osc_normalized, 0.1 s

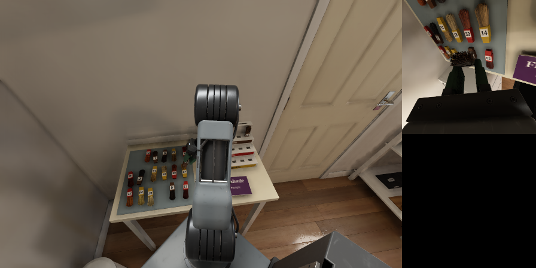R 365 -214 140, 32 48 -81, -62 -55 -57, 23. Base. Head -48 44. Camera -5 105 783, 48 -53 -70, -74 -67 0

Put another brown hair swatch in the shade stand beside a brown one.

[-0.034, -0.171, 0.038, -0.138, -0.114, -0.049, 0.71, 0.000, 0.000, 0.000, 0.000, 0.000]
